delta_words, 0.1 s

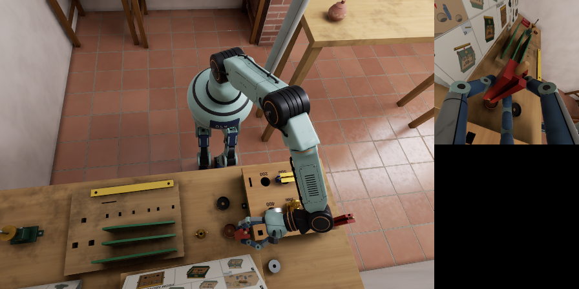R 150 859 87, -85 52 -13, -16 -2 99, 31, tips 0 -29 147, 18 11 145, -17 11 145. Base. Camera 1870, 6 90 43, 100 -7 0

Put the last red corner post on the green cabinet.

R right 0 close 15t500518493i499489497m498490499 B498530499
